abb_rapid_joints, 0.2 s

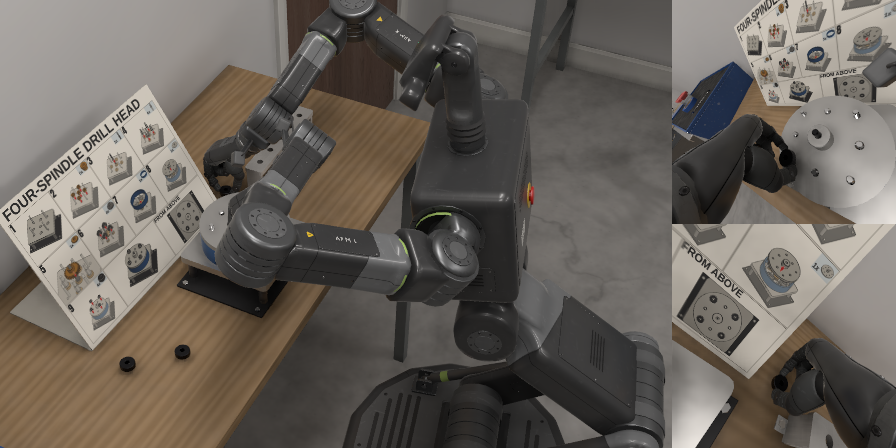R joints 115 32 -114 110 -121 71 -84, 544 -114 20, 0 1 -100, 99 -17 0, 11, tips 15 28 124, 15 65 125, 6 45 63, -10 42 56, -22 41 51. L joints 129 32 -100 130 83 -100 124, 407 119 131, 0 0 -100, -86 -50 0, 13, tips 16 -27 124, 15 -66 125, 7 -44 70, -10 -42 61, -22 -41 56. Torso joints 185. Camera -45 1357 1391, 17 -71 -68, -97 -23 0
T_ROB_R: MoveAbsJ [115.3,32.2,-113.6,109.6,-121.0,71.1,-83.9], vmax, fine, tool0;
T_ROB_R: g_MoveTo 11.5;
T_ROB_R: Set_thumb [14.9,28.3,124.2];
T_ROB_R: Set_index [14.9,64.9,125.3];
T_ROB_R: Set_middle [6.4,44.6,63.0];
T_ROB_R: Set_ring [-10.5,42.1,56.1];
T_ROB_R: Set_little [-21.7,41.4,51.2];
T_ROB_L: MoveAbsJ [129.4,31.6,-100.4,130.1,83.1,-100.0,124.3], vmax, fine, tool0;
T_ROB_L: g_MoveTo 13.2;
T_ROB_L: Set_thumb [16.0,-27.2,124.2];
T_ROB_L: Set_index [15.2,-66.3,125.1];
T_ROB_L: Set_middle [6.7,-44.4,69.6];
T_ROB_L: Set_ring [-9.8,-41.9,61.3];
T_ROB_L: Set_little [-21.8,-40.8,55.6];
Set_torso [184.8];

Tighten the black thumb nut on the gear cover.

T_ROB_R: g_MoveTo 0.0;
T_ROB_R: Set_thumb [15.9,37.8,122.1];
T_ROB_R: Set_index [16.0,55.4,123.3];
T_ROB_R: Set_middle [6.4,44.6,62.9];
T_ROB_R: Set_ring [-10.7,42.4,55.8];
T_ROB_R: Set_little [-21.0,40.5,52.0];
T_ROB_L: g_MoveTo 0.0;
T_ROB_L: Set_thumb [13.0,-39.1,121.3];
T_ROB_L: Set_index [17.3,-54.5,122.4];
T_ROB_L: Set_middle [6.7,-44.4,69.7];
T_ROB_L: Set_little [-21.6,-40.8,55.7];
